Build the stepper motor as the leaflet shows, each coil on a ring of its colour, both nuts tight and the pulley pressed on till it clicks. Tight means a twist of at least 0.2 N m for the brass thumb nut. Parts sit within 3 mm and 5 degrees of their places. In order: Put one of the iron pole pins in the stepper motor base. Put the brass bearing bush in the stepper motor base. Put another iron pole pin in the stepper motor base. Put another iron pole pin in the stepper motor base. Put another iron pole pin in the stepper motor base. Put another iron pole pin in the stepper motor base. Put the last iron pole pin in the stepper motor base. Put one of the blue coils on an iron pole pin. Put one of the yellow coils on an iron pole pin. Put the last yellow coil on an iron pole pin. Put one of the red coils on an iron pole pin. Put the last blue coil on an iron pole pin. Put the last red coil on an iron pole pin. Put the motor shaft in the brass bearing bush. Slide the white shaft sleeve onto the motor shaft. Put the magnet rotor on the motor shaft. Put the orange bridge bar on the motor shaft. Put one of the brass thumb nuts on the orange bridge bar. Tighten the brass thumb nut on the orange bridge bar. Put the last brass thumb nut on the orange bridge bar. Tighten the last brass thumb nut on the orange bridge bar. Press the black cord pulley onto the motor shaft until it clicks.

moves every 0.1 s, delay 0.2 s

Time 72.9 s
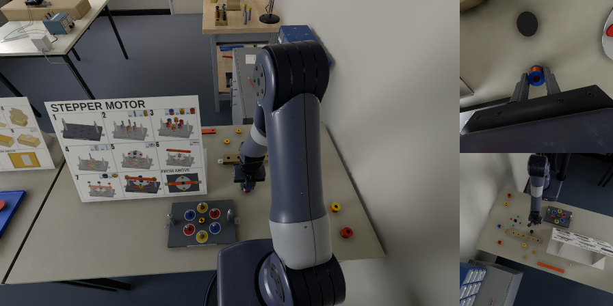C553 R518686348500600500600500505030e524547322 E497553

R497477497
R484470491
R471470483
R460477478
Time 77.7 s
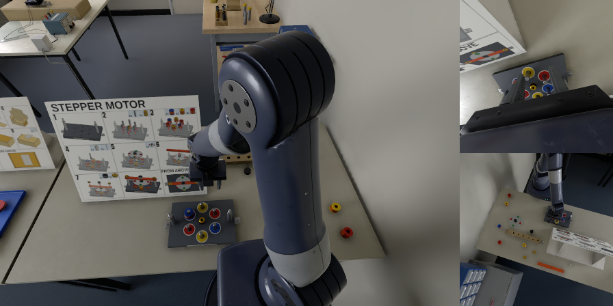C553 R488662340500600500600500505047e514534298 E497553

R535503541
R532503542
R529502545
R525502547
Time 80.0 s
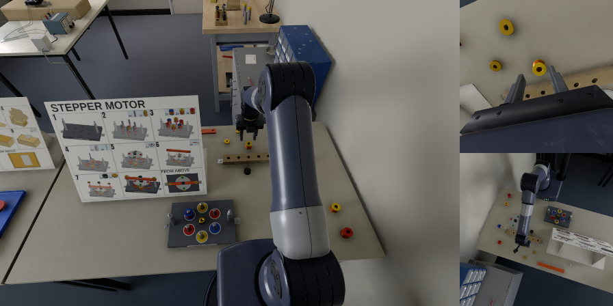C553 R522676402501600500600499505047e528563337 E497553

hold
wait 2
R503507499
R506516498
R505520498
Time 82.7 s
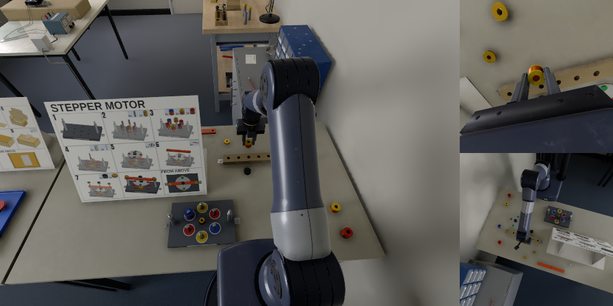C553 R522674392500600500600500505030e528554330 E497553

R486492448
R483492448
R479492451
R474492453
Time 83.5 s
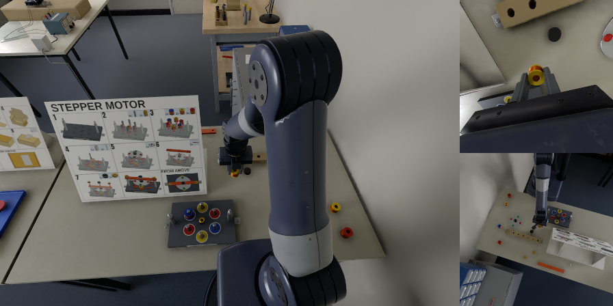C553 R503667350500600500600500505030e518537306 E497553

R461493465
R462495469500500500500
R465498472
R474503478
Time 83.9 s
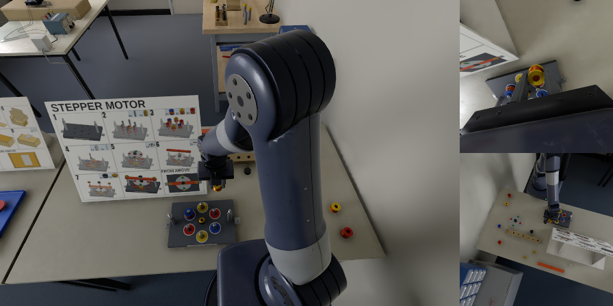C553 R486665335500600500600500505030e511534297 E497553

R483508486
R492508494
R498505498
hold
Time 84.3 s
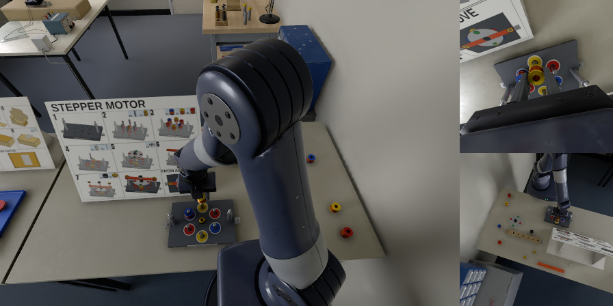C553 R475667327500600500600500505030e505536295 E497553

R501500500
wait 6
R501500500
hold
hold
R501499500
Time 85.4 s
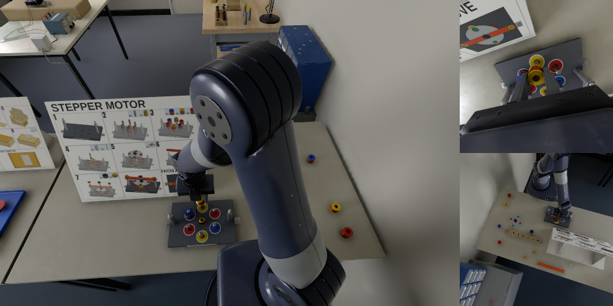C553 R475668327500600500600500506030e505536295 E497553

R502501500
R503506500
R503509500
R501509500
R501510499
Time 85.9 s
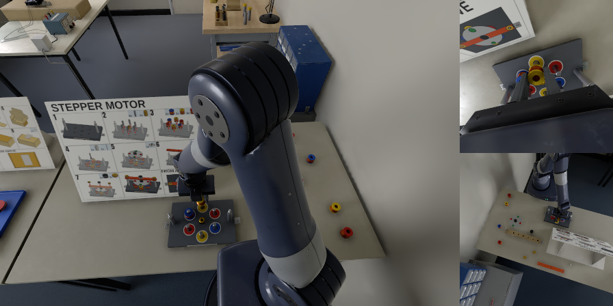C553 R475670327500600500600500506030e504537297 E497553

R501513499
R501516500
R501517500
R501515500
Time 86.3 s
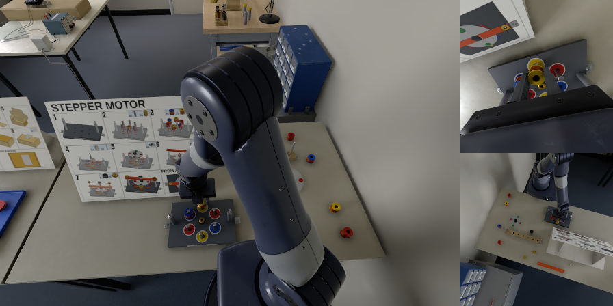C553 R475676327500600500600500506030e500541301 E497553

R501509500
R501504499
hold
hold
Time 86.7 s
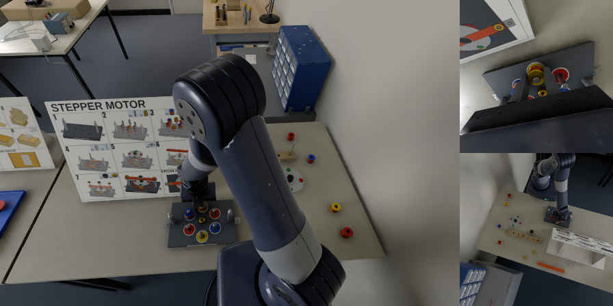C553 R475681327500600500600500505030e497544304 E497553

R501499500
hold
R501499500500500500510
R501499500500500500509
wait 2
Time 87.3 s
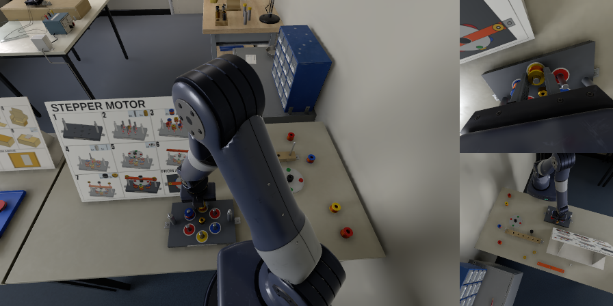C553 R475681327500600500600500506039e497544304 E497553

R501494499
R501484499
R507474499
R517467500
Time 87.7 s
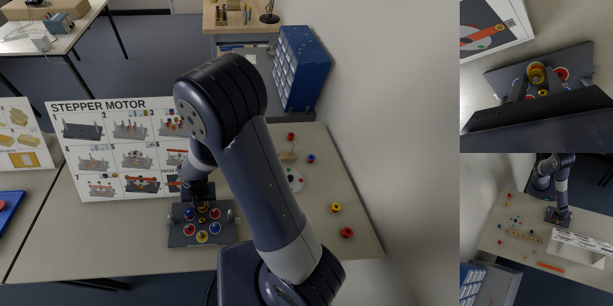C553 R475678327500600500600500506039e499541302 E497553

R530471500500500500508
R544485500
R551497500
R553501500
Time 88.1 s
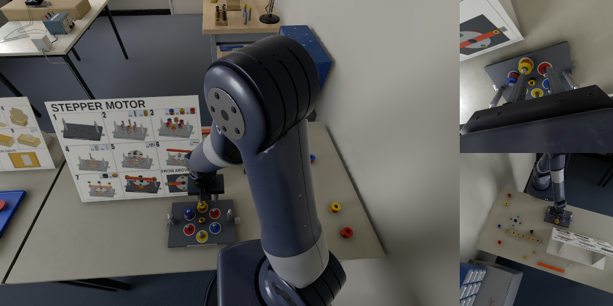C553 R487667327500600500600500506047e512533295 E497553

R553502500
R554502500
R554502501
R554502500
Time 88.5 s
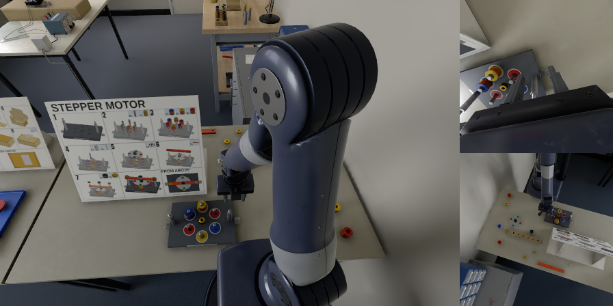C553 R510668327500600500600500506047e523531296 E497553

R554502501
R553501501
R553501501500500500500
R553502500
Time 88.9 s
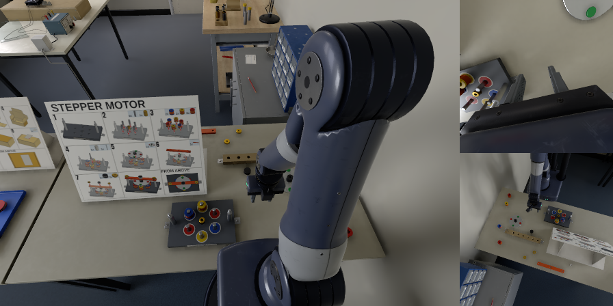C553 R534668327500600500600500506047e535530297 E497553

R554503501
R554502501
R554502501
R555502501
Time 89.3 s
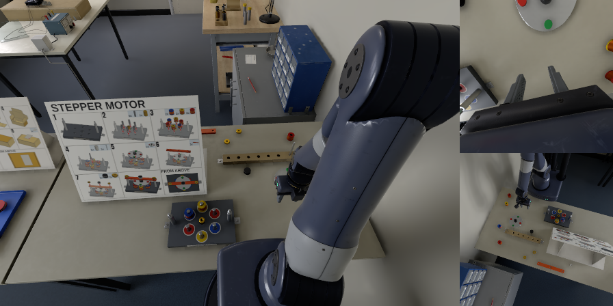C553 R557669327499600500600501506047e547531298 E497553

R555502502
R553502502
R552503501
R550506501
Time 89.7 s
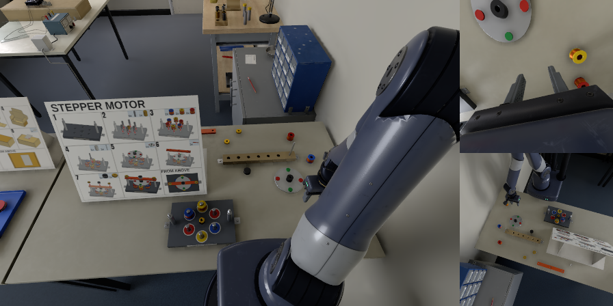C553 R580670327499600500600501505047e560534298 E497553

R541509501
R529511501
R516511500
R506508500
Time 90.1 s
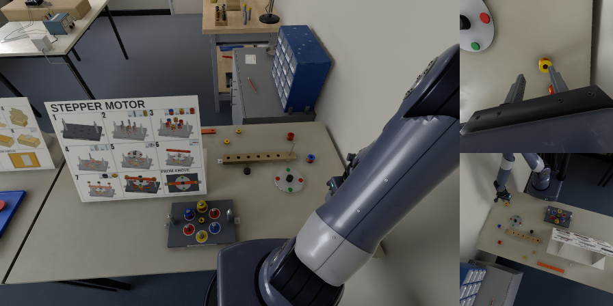C553 R597673327499600500600501506047e571539300 E497553

R501504500
hold
hold
hold
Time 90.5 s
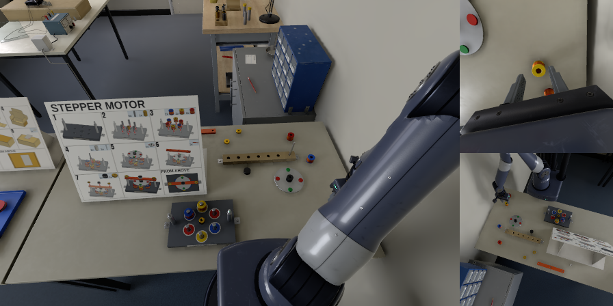C553 R599676327500600500600500506047e573540301 E497553

hold
R499500500
R498500500
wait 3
R502508497
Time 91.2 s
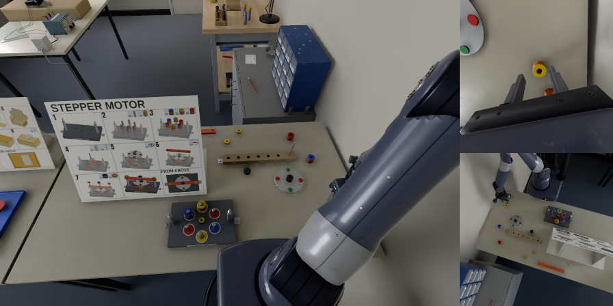C553 R598676327500600500600500506047e573540301 E497553

R504516494
R504521495
R502520497
R501514499
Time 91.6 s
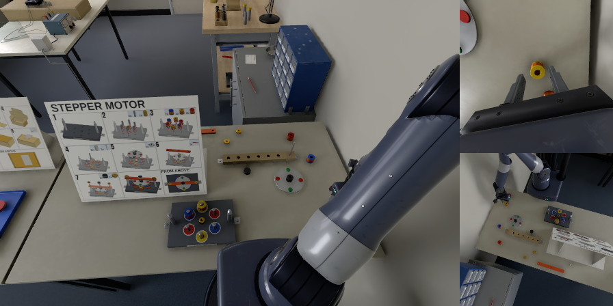C553 R600682325500600500600500506047e577544304 E497553

R500507500
R500503500
hold
hold
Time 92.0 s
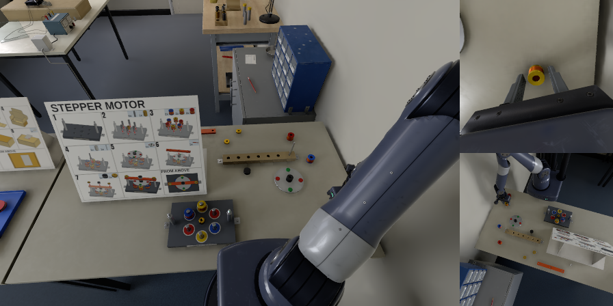C553 R600686325500600500600500506047e579547306 E497553

R500499499500500500477
hold
hold
hold
hold
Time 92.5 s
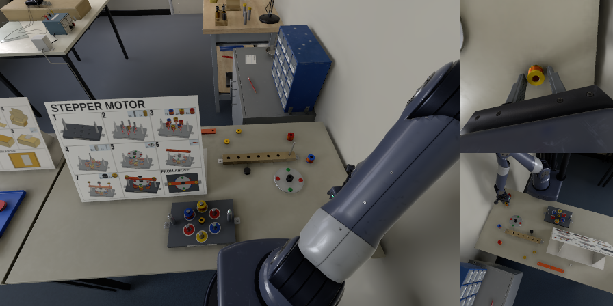C553 R600686325500600500600500506033e580547306 E497553

hold
R499498500
R498489500500500500490
R495478500
R482471500
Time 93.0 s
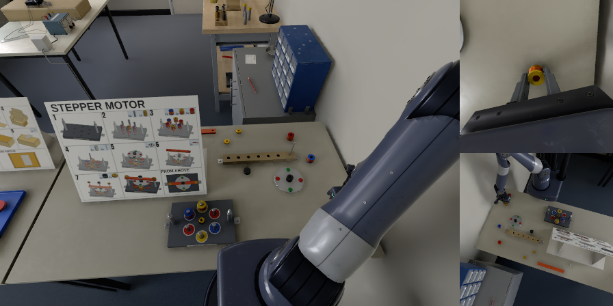C553 R600685325500600500600500506030e578546305 E497553

R468469500
R457476500
R451485500
R448488501
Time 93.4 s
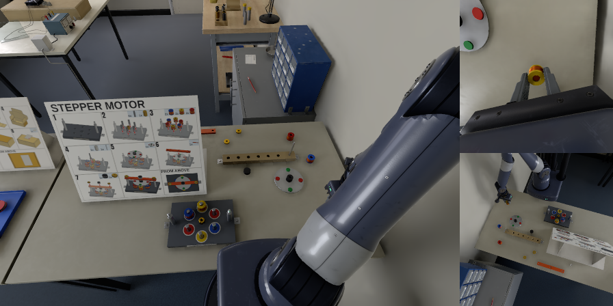C553 R590673326501600500600499505030e565536299 E497553

R446488501
R446488500
R448489500
R447488499
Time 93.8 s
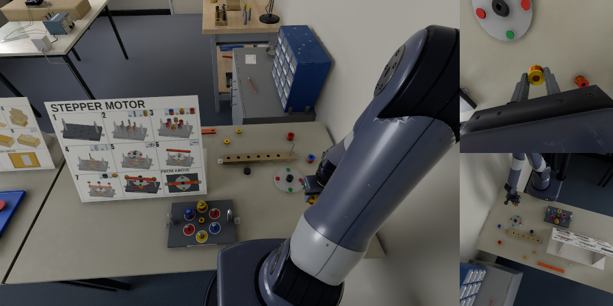C553 R567668327501600500600499506030e550531295 E497553

R448488497
R447488494
R448488492
R449488488
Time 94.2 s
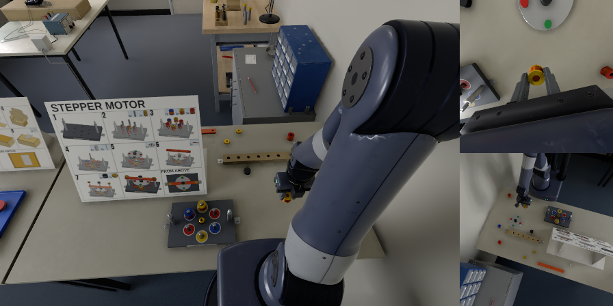C553 R544662326501600500600499506030e538527288 E497553

R450488485
R451488483500500500500
R451488481
R452488479
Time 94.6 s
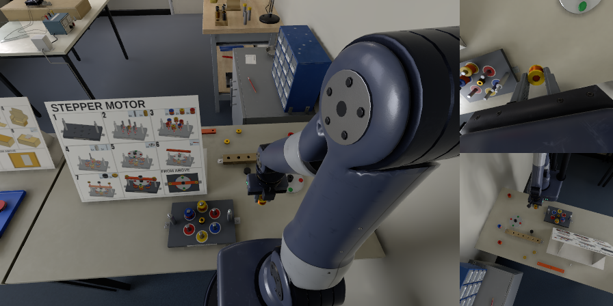C553 R522657321501600500600499506030e532525278 E497553

R452488478
R453489478
R452490478
R453497479
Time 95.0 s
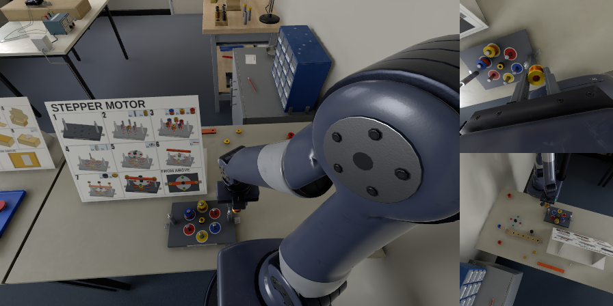C553 R501652312501600501600499506030e529524272 E497553

R455507480
R466523485
R478535490
R490535495
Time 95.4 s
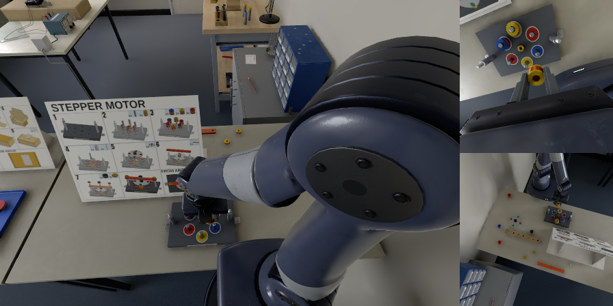C553 R481653303501600500600499506030e519526275 E497553

R497527498
R501515500
R501507501
R501503500
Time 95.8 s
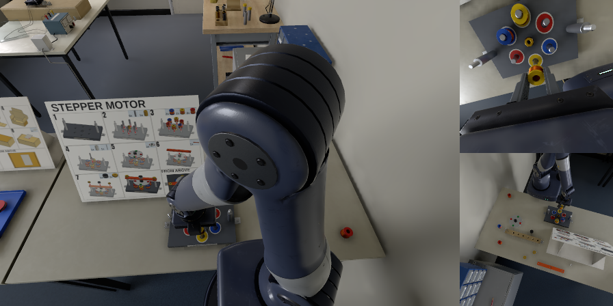C553 R477666301500600500600500506030e507531282 E497553

hold
hold
hold
hold
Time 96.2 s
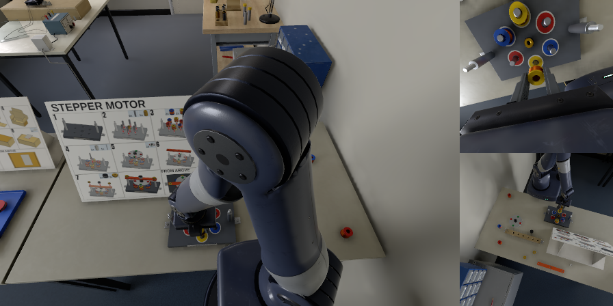C553 R477668301500600500600500506030e506531282 E497553

hold
R502499500
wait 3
R500504500
R499509500
R499510500
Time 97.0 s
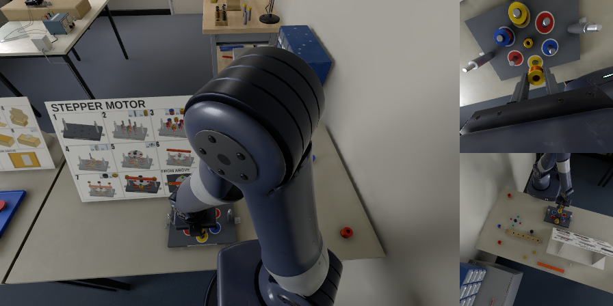C553 R477668301500600500600500506030e505532283 E497553

R500510500
R501512500
R501515500
R501517499
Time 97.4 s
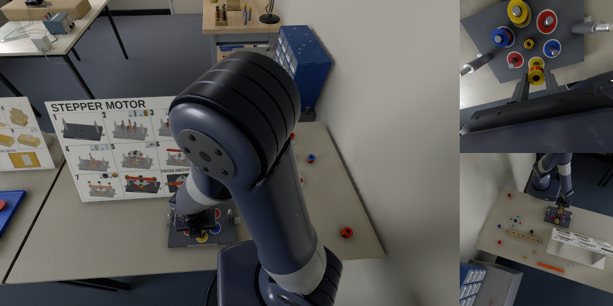C553 R476673301500600500600500506030e500535286 E497553

R501517500
R501513500
R501507500
hold
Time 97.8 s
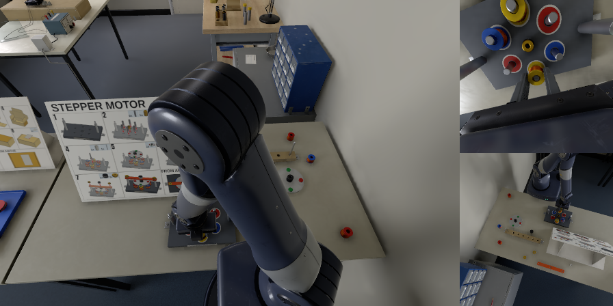C553 R476680301500600500600500506030e493540290 E497553

hold
hold
R501500500500500500510
R501500500500500500509
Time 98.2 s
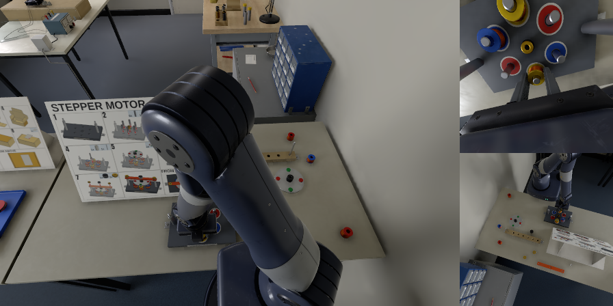C553 R476681301500600500600500506030e493540290 E497553

hold
hold
R501497500
R501487500
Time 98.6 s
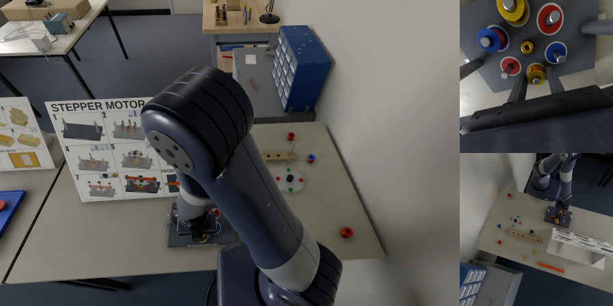C553 R476681301500600500600500506039e492540290 E497553

R502476500
R505465500
R510459502
R523459506
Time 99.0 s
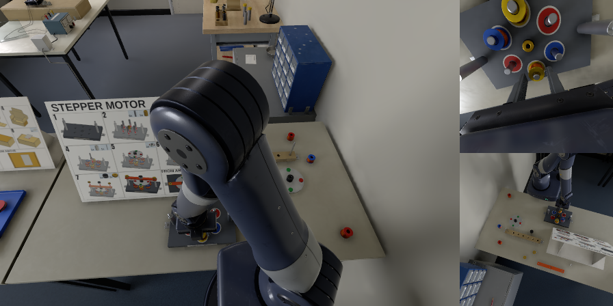C553 R477674301500600500600500506039e502534285 E497553

R535466509500500500508
R545480511
R551492513
R553500514
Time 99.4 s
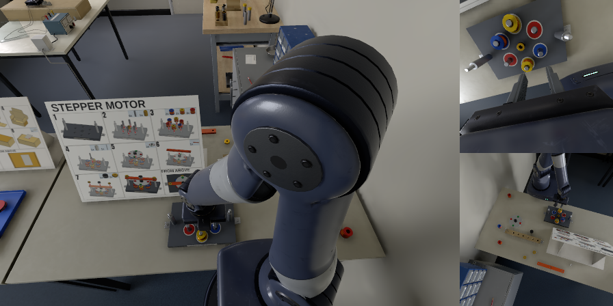C553 R488658304499600500600501506039e523526276 E497553

R553503513
R553505513
R554505513
R554505511
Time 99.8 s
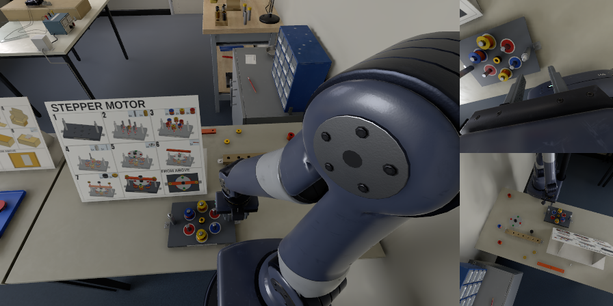C553 R511658310499600500600501506047e531525275 E497553

R555505508
R555505505500500499500
R554505503
R556505500
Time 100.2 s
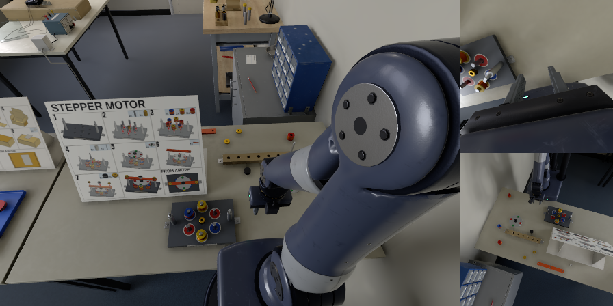C553 R534660314499600500600501505047e537525278 E497553

R555505496500499499500
R555505493
R555505491500500499500
R555505490
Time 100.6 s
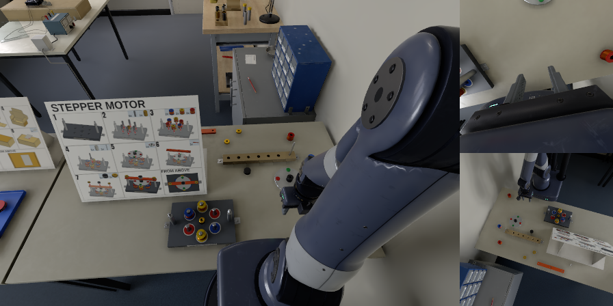C553 R558662312499600500600501506047e546526281 E497553

R554505490
R555506489
R554508489500500499500
R549513490
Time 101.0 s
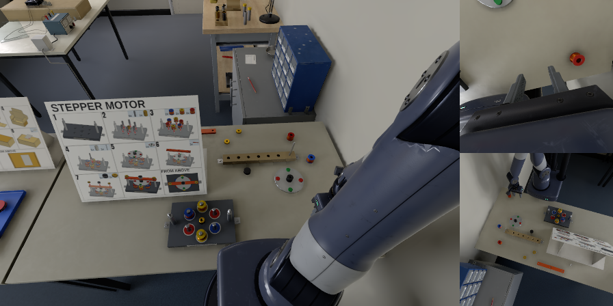C553 R581664308499600500600501506047e558529283 E497553

R542519492
R527522495
R514522497
R505515499
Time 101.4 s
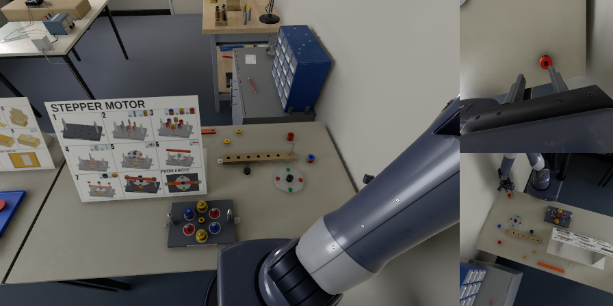C553 R600670303499600500600501506047e573535286 E497553

R501508500
hold
hold
hold
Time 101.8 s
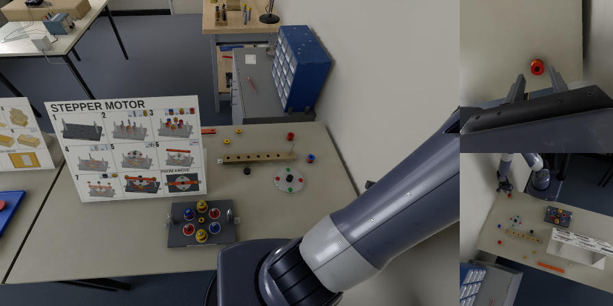C553 R602676303500600500600500506047e577538288 E497553

hold
hold
R498500500
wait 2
R500501499
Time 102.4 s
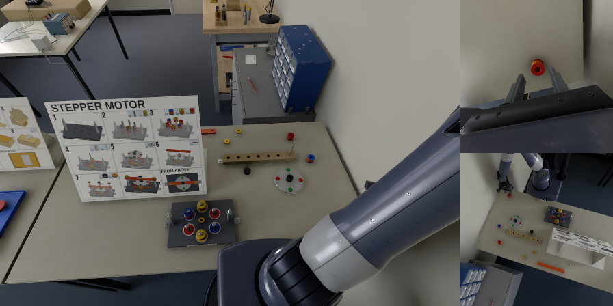C553 R602676303500600500600500506047e577537288 E497553

R501508498
R502516498
R502520499
R501519499
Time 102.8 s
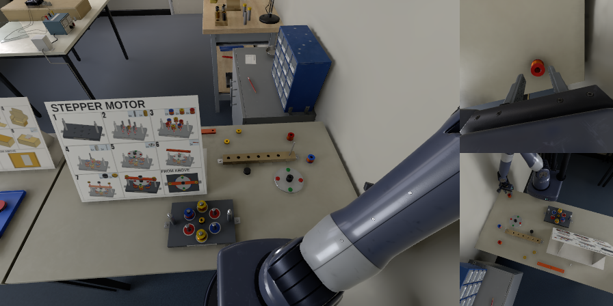C553 R602680302500600500600500506047e581540290 E497553

R500514500
R500507500
hold
hold
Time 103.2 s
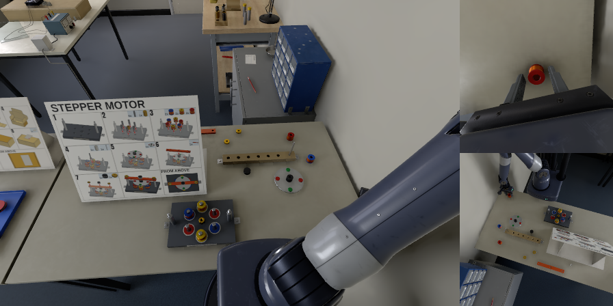C553 R603686302500600500600500506047e586545293 E497553

R500500500500500500477
hold
hold
hold
hold
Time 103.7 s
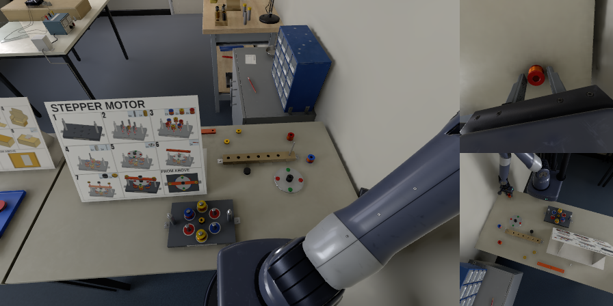C553 R603686302500600500600500506033e586545293 E497553

hold
R499497500
R498488500500500500490
R495479501
R482474505
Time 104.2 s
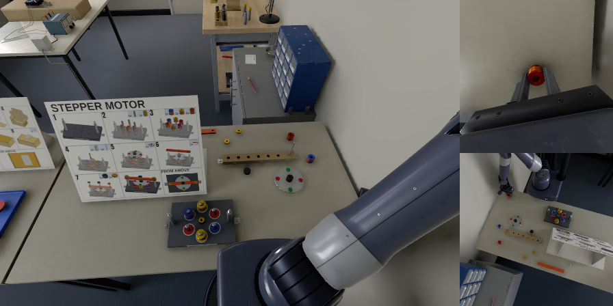C553 R603685302500600500600500506030e584543292 E497553

R467474509
R456482512
R450491514
R447495515
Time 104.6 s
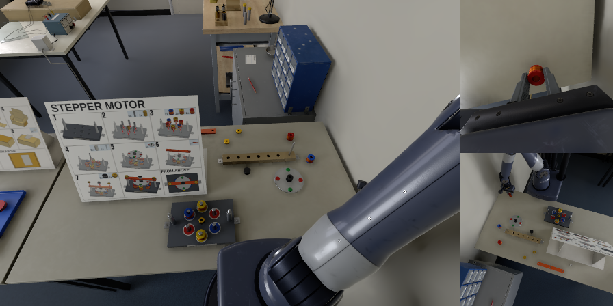C553 R593674305501600500600499506030e570535290 E497553

R449495515
R448495515
R449496514
R449496515
